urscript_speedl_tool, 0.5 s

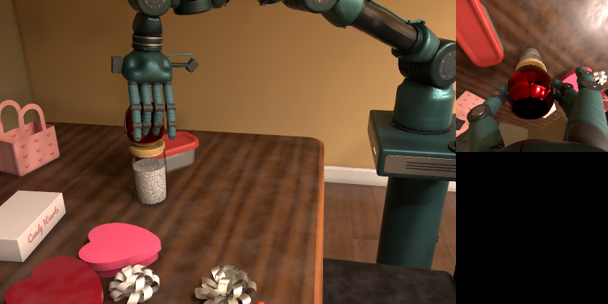R -179 320 880, -12 99 -6, 41 0 -91, 75, tips 0 -51 145, 35 79 145, 12 43 147, -12 43 147, -35 79 145. Camera 508, -1 41 91, 100 2 0

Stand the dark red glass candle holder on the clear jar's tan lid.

speedl(in_tool([0.001, 0.000, 0.009, 0.00, 0.00, 0.00]), a=5)
rq_move(88)
set_thumb([0.000, -0.054, 0.005])
set_index([0.000, 0.002, -0.001])
set_middle([0.000, 0.046, 0.004])
set_ring([0.000, 0.045, 0.005])
set_little([0.000, 0.002, -0.001])
